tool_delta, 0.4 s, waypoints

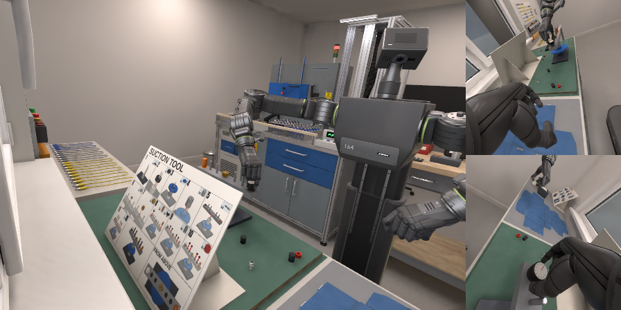R 85 292 732, 1 100 0, 33 0 -94, 25, tips 13 14 105, 13 65 106, 6 37 62, -8 34 55, -18 33 50. L 404 291 471, 5 96 26, 97 0 -22, 17, tips 14 -19 90, 14 -60 92, 5 -37 62, -8 -34 55, -18 -33 50. Base. Camera 1273, 2 27 96, 100 -8 0

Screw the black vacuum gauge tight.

R499500501500500500477t500511499i500488499m500500500r500500500l500500500 L500500500500500500501t499500500m500500500r500500500l500500500 B500500500
